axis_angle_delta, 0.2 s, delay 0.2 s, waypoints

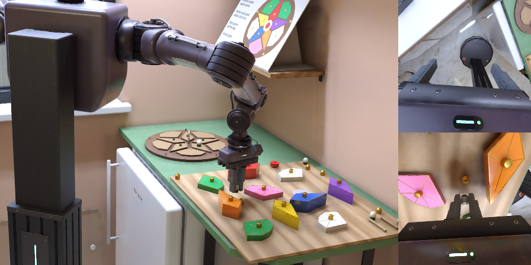R 160 -463 49, 0 -1 -100, -77 63 0, 15. L 357 216 415, 0 0 -100, 0 -100 0, 110. Base. Camera -1447 -763 755, 92 24 -32, 27 -96 5

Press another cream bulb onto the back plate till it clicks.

right position: 6.9 5.0 2.0; rotation: -0.71 0.02 0.70 0.1; gripper: 0.0
left position: 0.0 0.0 0.0; rotation: -0.85 -0.53 -0.01 0.1
base: 0.0 0.0 0.1
